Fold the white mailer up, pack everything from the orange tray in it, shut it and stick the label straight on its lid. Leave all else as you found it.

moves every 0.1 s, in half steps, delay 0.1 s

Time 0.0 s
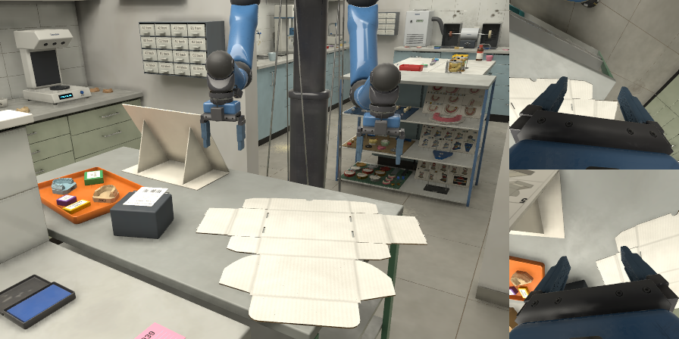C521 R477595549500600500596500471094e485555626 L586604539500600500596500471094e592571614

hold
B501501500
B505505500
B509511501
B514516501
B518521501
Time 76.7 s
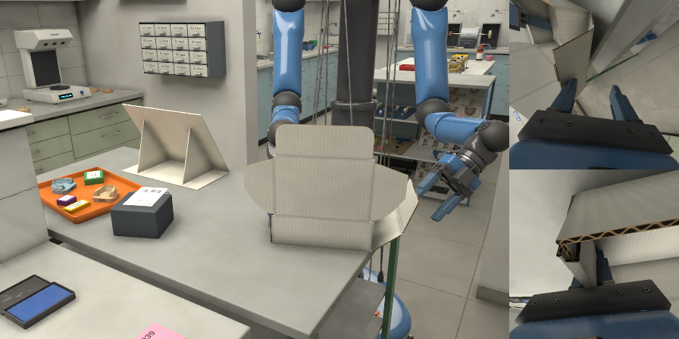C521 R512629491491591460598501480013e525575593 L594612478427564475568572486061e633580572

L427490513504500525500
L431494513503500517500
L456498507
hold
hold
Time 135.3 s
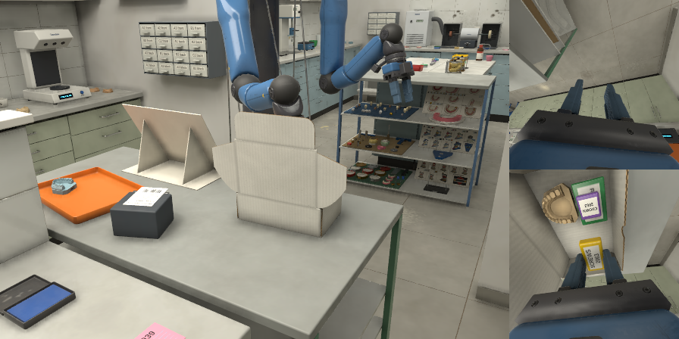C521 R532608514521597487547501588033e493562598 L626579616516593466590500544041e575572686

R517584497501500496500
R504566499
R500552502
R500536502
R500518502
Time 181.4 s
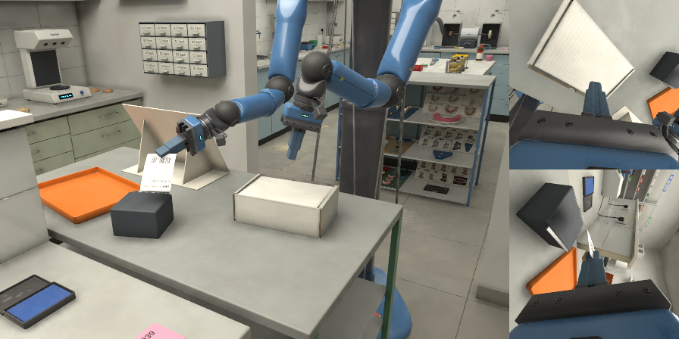C521 R439589518428533439499411454000e521568623 L522592514474597497404474491000e595559565

R577480498504460499500
R581492501501460496500
R579500500497460495500
R577506500493462493500
R575512502491462491500
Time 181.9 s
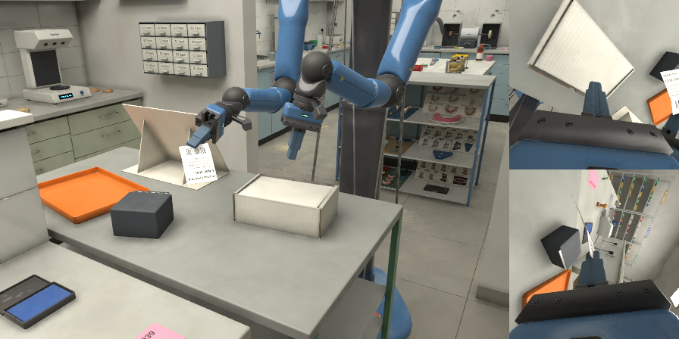C521 R460584517456535417516413454000e527570634 L522592514474597497404474491000e595559565

R573514501489462490500
R570516503489462490500
R570518505489464490500
R574522506487464490500
R578526508486464488500
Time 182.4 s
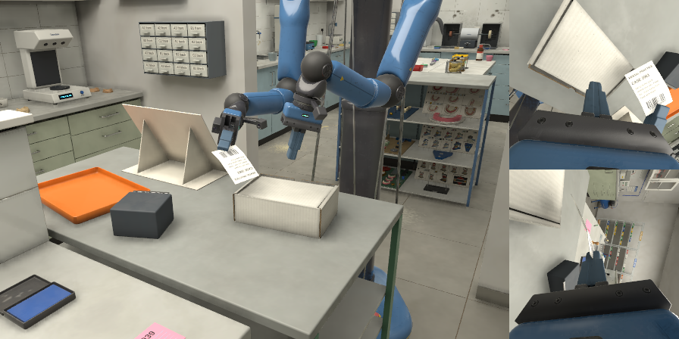C521 R480587518490529405521407469000e531571640 L522592514474597497404474491000e595559565

R575526510486464488500
R573524511488464488500
R567522511488468488500
R557520509489472490500
R534512505493482493500
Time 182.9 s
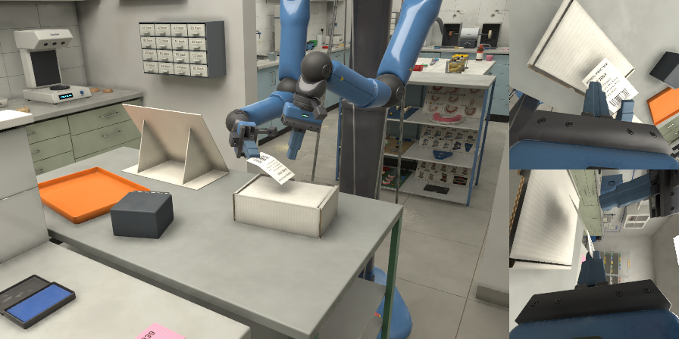C521 R501594521525516404518402488000e531571641 L522592514474597497404474491000e595559565

R512504502
hold
hold
R498512502 L498516500
R498524502 L498536500
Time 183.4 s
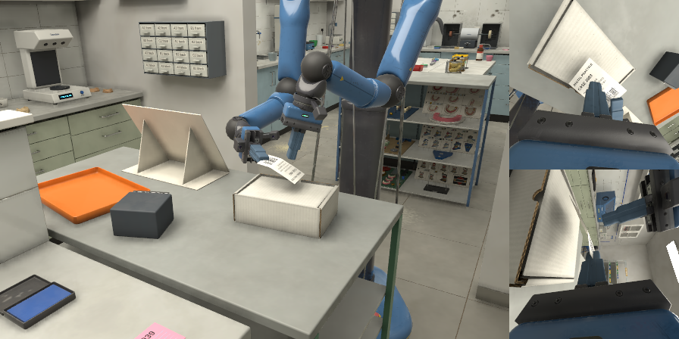C521 R505595521532512406515401493000e531571640 L522592514474597497404474491000e595559565

R500528502498500498500 L498544500
R500528502 L500542500
R499528504 L502538502500502500500
R499528504 L501536504
R502526502 L499534504
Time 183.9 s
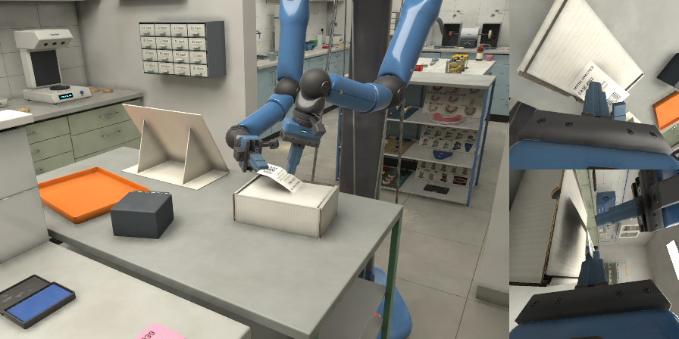C521 R505603522533511406514401494000e529571639 L522603514475597498404475492000e596560567

R502524500 L502534502
R500516498 L500530500
L500522498
L500516498
L502514498
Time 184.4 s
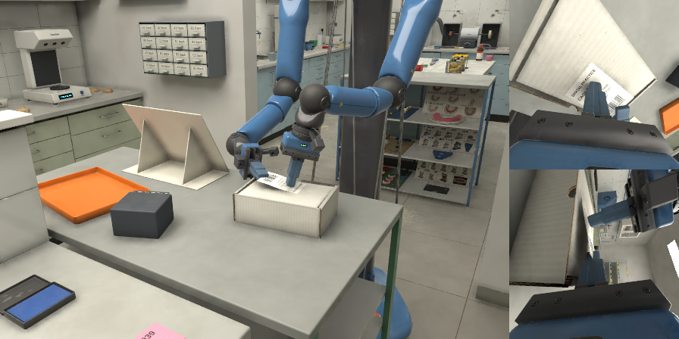C521 R505608522533511406514401494000e528571637 L521611515475597498404474492000e597561567

L502508500
L502508500
R500500502
hold
R500500502502498500514
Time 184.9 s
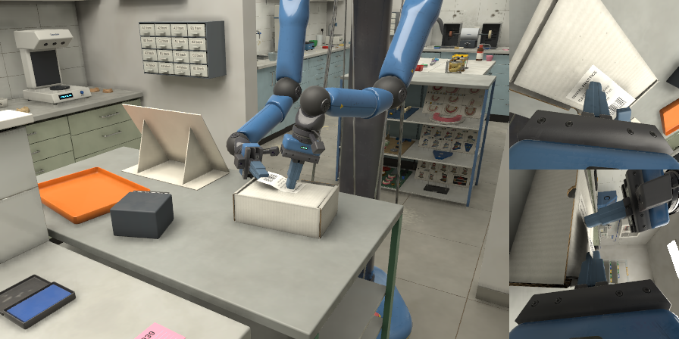C521 R505608522532511406515401494000e528571637 L521612514474597497404474492000e597561567

R500500502502498500509
hold
hold
R500500500
hold
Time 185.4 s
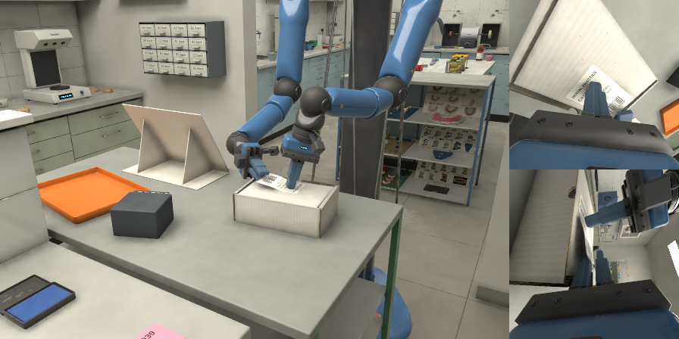C521 R505608522533512406515401493008e528571637 L522612514474597497404474492000e597561567

hold
hold
R498500500500502498500
R486498510505510497500
R476494523509520497500
R469492528515526496500
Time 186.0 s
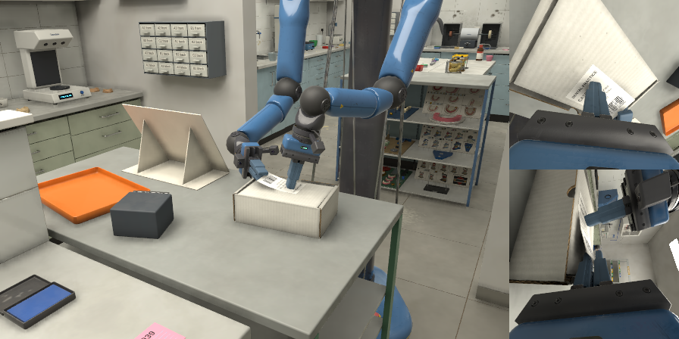C521 R504608523530513405513401491008e529571639 L522612514474597497404474492000e597561567

R465494527519530495500
R468496521521532495500
R473500516523530496500
R475502514523530496500
R476508512525530496500
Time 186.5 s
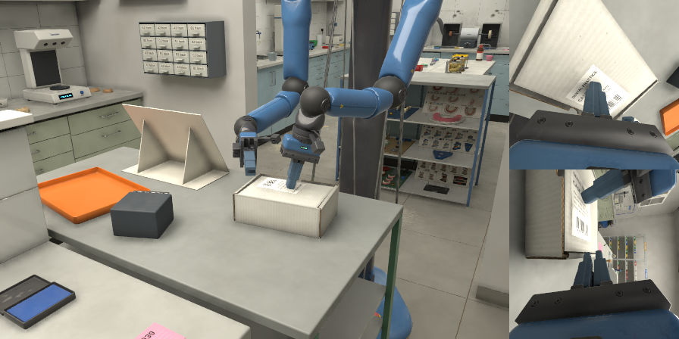C521 R495606530505529405504404471008e537571649 L522612514474597497404474492000e597561567

R482520509525528494500
R487532504523526494500
R494544497521520497500
R500548490514514498500 L500508500
R506536489509508497500 L489506504
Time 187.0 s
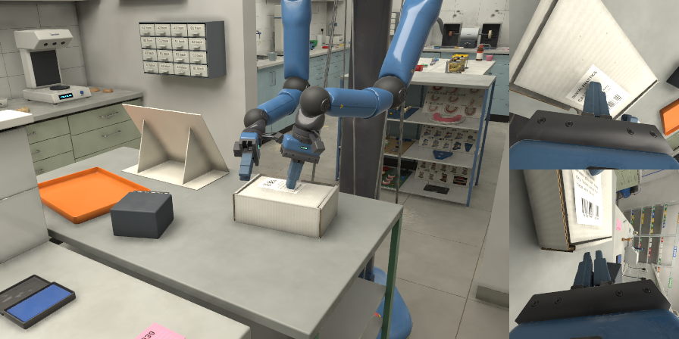C521 R491613532484550415491413451008e538571651 L522612514474597497404474492000e597561567

R511520494504504499500 L476506508
R509510497 L470506513
L463508516
L463508516
L463508516
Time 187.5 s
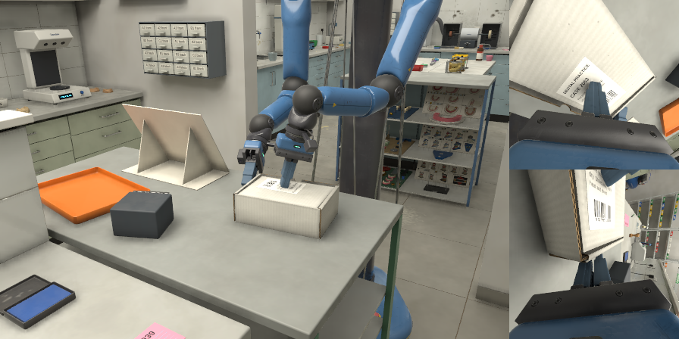C521 R493618530480553417488415449008e536571650 L517612517475597497404475492000e594560567

R503502496500500500500 L465506515
L465506517
R500500498 L469506515
L469506515
L467506515
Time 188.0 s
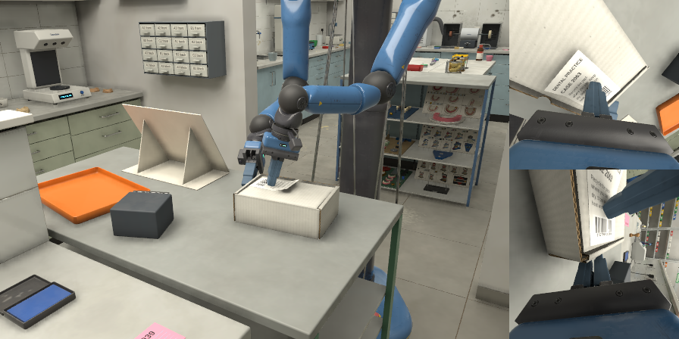C521 R493618530480553418488415448008e536571650 L508612520475597497404475492000e589557567

L467508515
L478508511
hold
hold
hold
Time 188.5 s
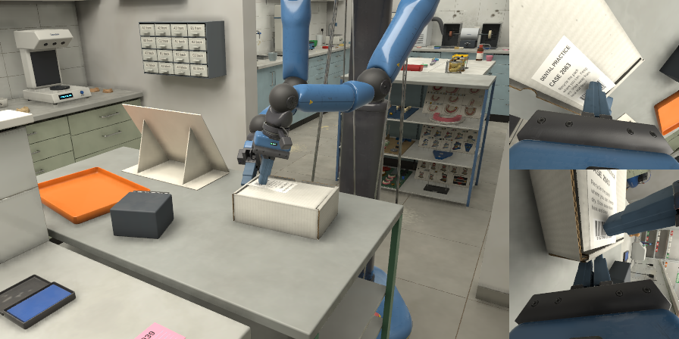C521 R493618530480553418488415448008e536571650 L503612523475597497404475492000e585555567

R496488510504506499500
R493472521507512497500
R495462519505508497500
R502458512 L498506502
R511462508
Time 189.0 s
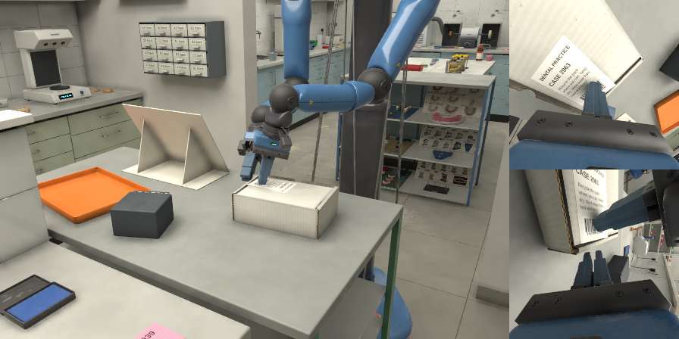C521 R492612534476556421484417447008e538571653 L503612523475597497404474492000e585555567

R520468501
R521486495
R519506493
R511516494
R503516496
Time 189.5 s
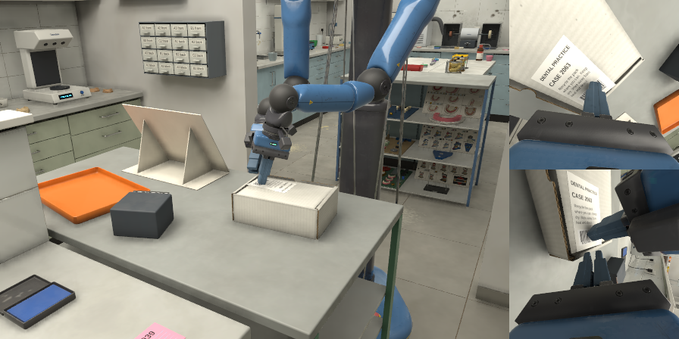C521 R498608534476556421484417446008e538571655 L503612523475597497404474492000e585555567

hold
R500506500
hold
R500506500502500500500
hold
hold
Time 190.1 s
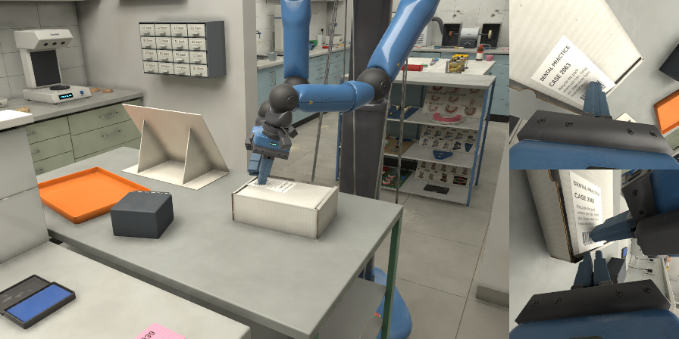C521 R498609533475556421484417447008e538571655 L503612523475597497404474492000e585555567

R498508500 L498506500
R498510498
R498510498 L505508497
L511508494
L520508491
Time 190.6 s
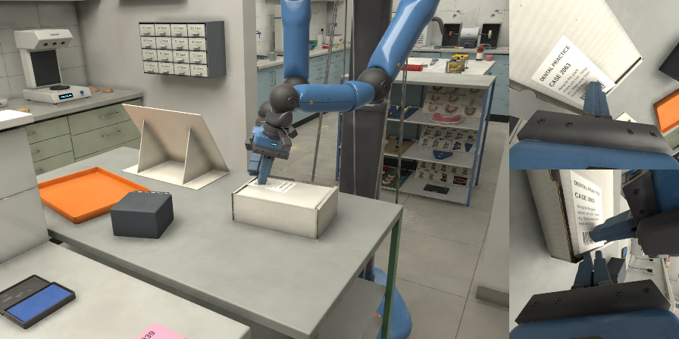C521 R498609533475555420484417447007e538571655 L503612523474596497404474492000e586555567

R498510500 L526510488
L526510486
L525508486
L518508489
hold
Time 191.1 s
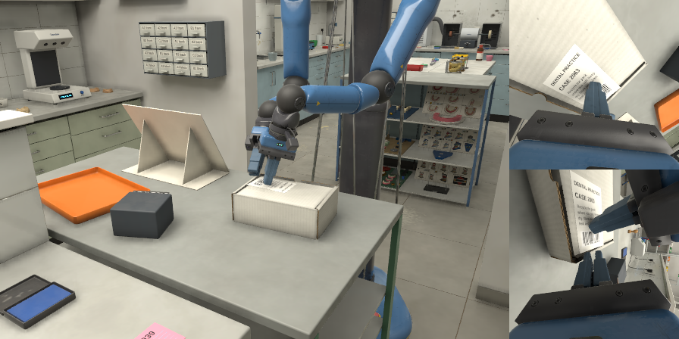C521 R498609533476555420484417447007e538571655 L507612522473596498404473492000e589557567

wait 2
L509510493
L511512492
L521512485
L532512479
L541514474
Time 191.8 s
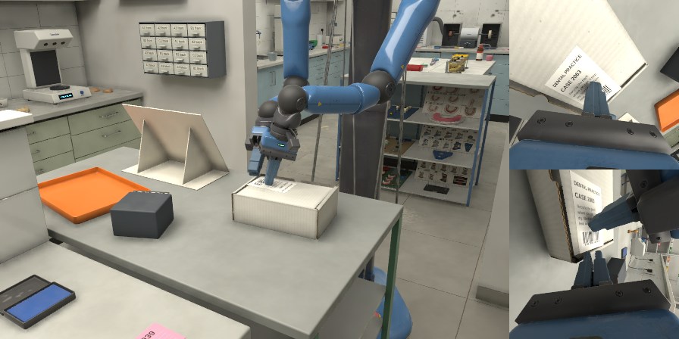C521 R498609533476555420484416447007e538571655 L508612521473596498404473493000e590557567

L543514472
L542514474
L538516480
L527516484
hold
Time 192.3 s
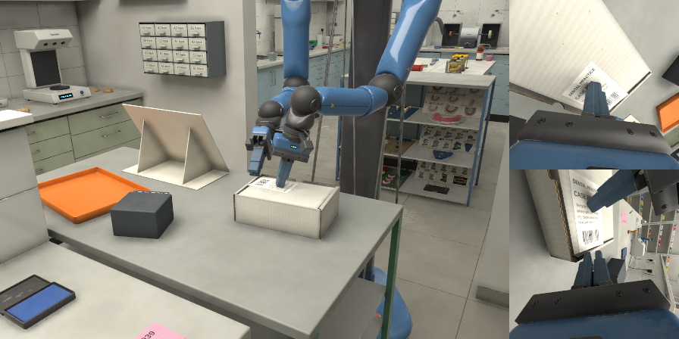C521 R498609533476555420484416448007e538571655 L515612517472596498404472493000e594560567

hold
R498510502504502501500
hold
hold
R497484506504500501530 L519478493499498496538
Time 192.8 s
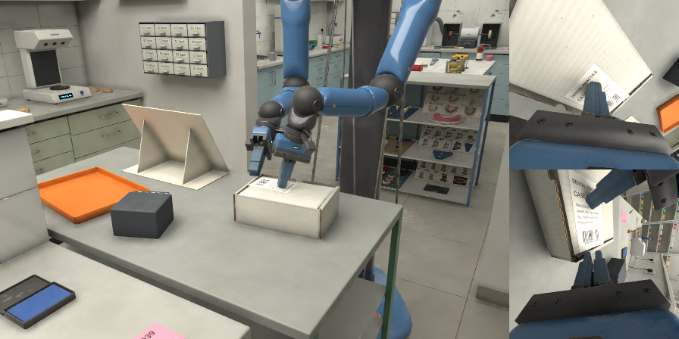C521 R498609533476555420483416448007e538571655 L516612516472596498404472493000e594560567

R500456510 L529444494496498497500
R506438513 L536430500493500505500
R513438520 L550436506493500509500
R516440525 L559442511490500511500
R518440527 L563446514490500511500
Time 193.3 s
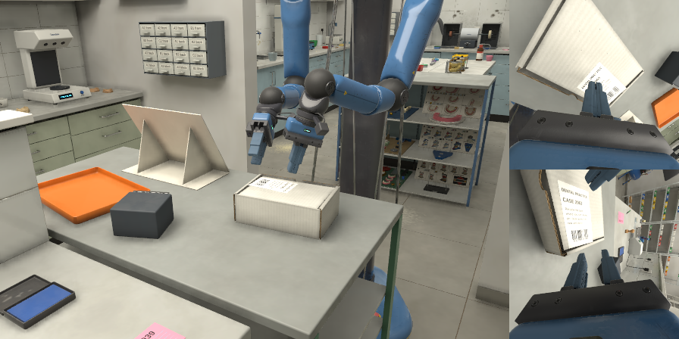C521 R499598536476556421483417446035e539571658 L524600516470595494405470493008e601563570

R516444527 L563448514490500511500
R514446526 L559450513490500511500
R514448528 L561450512490500511500
R514450526 L557452509490500511500
R509470518 L535470508
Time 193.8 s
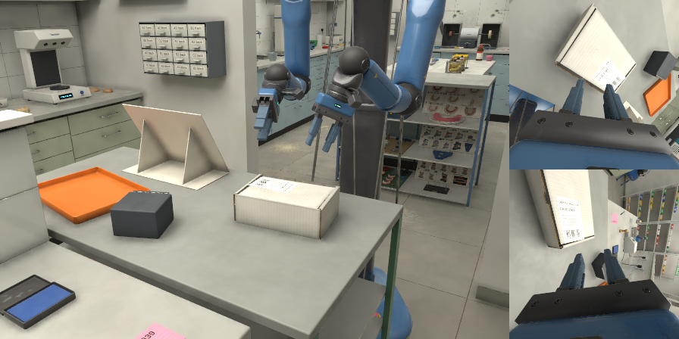C521 R503582544476556421483417446037e540569664 L541586520460590485409459497038e614569579

L514490504498500502500
hold
hold
L498500498
hold
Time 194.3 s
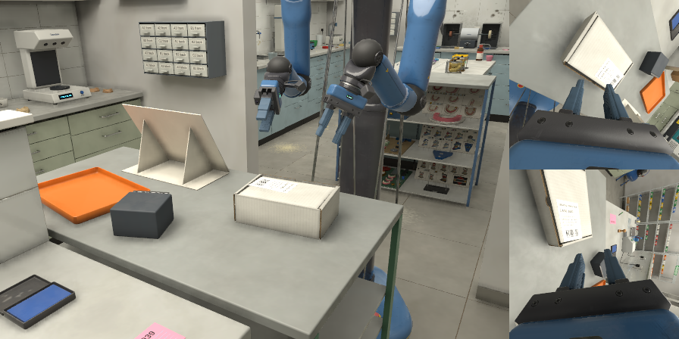C521 R505578546476556421483417446037e540569666 L545582521457589482410456498038e618570582

L480508499501502494500
R502498502 L444524497505508481500
L418536495508512473500
L412540496509514471500
L415540497509514471500
